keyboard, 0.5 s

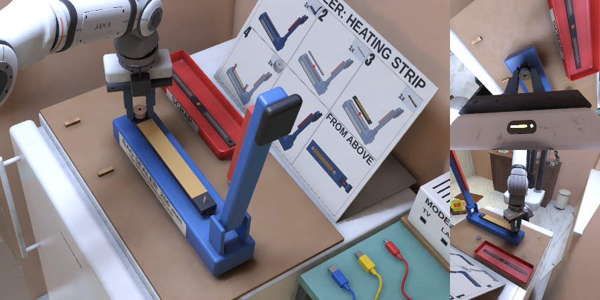R -98 976 933, 0 100 0, 98 0 20, 25. Base. Camera 1077, 4 76 65, 100 -6 0

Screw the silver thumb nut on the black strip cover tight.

> e23 x25
